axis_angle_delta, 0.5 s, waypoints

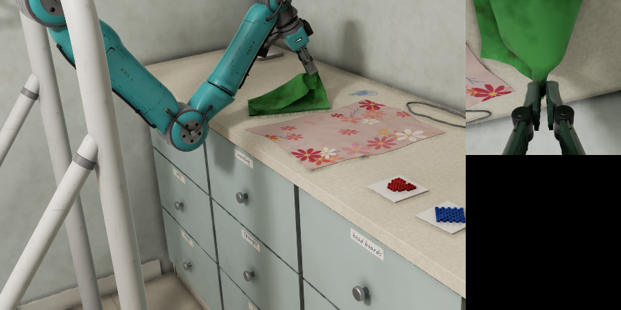R 956 39 98, 45 2 -89, 19 97 12, 5. Camera 35 -1389 600, 39 83 -40, 89 -46 -9

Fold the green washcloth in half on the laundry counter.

position: -0.2 -3.9 0.5; rotation: 0.34 -0.04 -0.94 14.4; gripper: 0.0
